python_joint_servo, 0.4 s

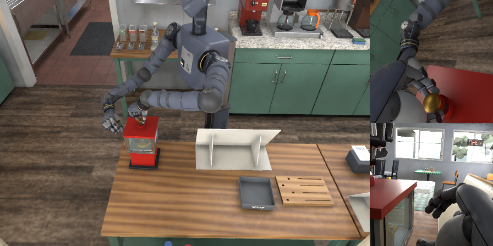R joints 34 14 -38 68 108 -53 -48, 545 55 983, -23 75 -62, 57 62 53, 41, tips 15 19 124, 24 75 125, 6 75 125, -10 40 66, -21 39 60. L joints 107 54 -120 118 104 -36 -20, 444 131 1076, -1 0 -100, -29 96 0, 24, tips 15 -27 125, 24 -66 125, 6 -67 125, -10 -42 56, -22 -42 51. Torso joints 819. Base. Camera 759 1207 2000, -35 -67 -65, -89 46 1
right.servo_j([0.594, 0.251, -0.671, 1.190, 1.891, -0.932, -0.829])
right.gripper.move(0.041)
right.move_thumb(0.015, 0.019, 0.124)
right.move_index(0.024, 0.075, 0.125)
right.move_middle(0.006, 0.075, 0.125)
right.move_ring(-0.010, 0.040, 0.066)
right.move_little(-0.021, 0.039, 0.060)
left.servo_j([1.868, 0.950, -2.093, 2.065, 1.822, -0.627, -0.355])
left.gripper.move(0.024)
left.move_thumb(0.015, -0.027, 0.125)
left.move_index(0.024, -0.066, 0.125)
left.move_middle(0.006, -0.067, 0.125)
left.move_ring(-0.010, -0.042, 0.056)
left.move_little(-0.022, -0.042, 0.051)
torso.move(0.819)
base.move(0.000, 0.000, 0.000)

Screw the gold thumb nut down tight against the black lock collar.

right.servo_j([0.594, 0.251, -0.670, 1.190, 1.892, -0.933, -0.830])
right.move_thumb(0.015, 0.018, 0.124)
left.servo_j([1.751, 0.914, -1.951, 1.940, 2.072, -0.815, -0.831])
left.gripper.move(0.009)
left.move_thumb(0.015, -0.038, 0.122)
left.move_index(0.023, -0.059, 0.124)
left.move_middle(0.006, -0.063, 0.124)
left.move_ring(-0.011, -0.042, 0.057)
left.move_little(-0.021, -0.042, 0.051)
